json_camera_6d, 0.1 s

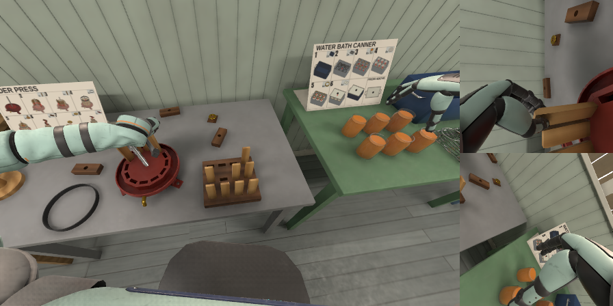R 418 -92 386, 20 53 83, -31 -77 56, 81, tips 13 -10 103, 18 89 104, 3 90 105. L -303 -75 623, -53 29 80, -34 79 -51, 7, tips 13 -28 104, 21 -47 106, 6 -48 105. Base. Camera 646, -1 -59 -81
{"right": {"position": [0.418, -0.092, 0.386], "rotation": [-0.930, 0.369, -0.004, -0.306, -0.767, 0.564], "gripper": 0.081, "thumb": [0.013, -0.010, 0.103], "index": [0.018, 0.089, 0.104], "middle": [0.003, 0.090, 0.105]}, "left": {"position": [-0.303, -0.075, 0.623], "rotation": [0.777, 0.543, 0.320, -0.343, 0.790, -0.509], "gripper": 0.007, "thumb": [0.013, -0.028, 0.104], "index": [0.021, -0.047, 0.106], "middle": [0.006, -0.048, 0.105]}, "base": [0.000, 0.000, 0.000]}

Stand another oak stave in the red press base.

{"right": {"position": [0.418, -0.092, 0.386], "rotation": [-0.929, 0.369, -0.004, -0.307, -0.767, 0.564], "gripper": 0.081, "thumb": [0.013, -0.010, 0.103], "index": [0.018, 0.089, 0.104], "middle": [0.003, 0.089, 0.105]}, "left": {"position": [-0.303, -0.073, 0.626], "rotation": [0.776, 0.544, 0.319, -0.343, 0.789, -0.510], "gripper": 0.000, "thumb": [0.015, -0.044, 0.098], "index": [0.018, -0.038, 0.102], "middle": [0.005, -0.042, 0.102]}, "base": [0.000, 0.000, 0.000]}
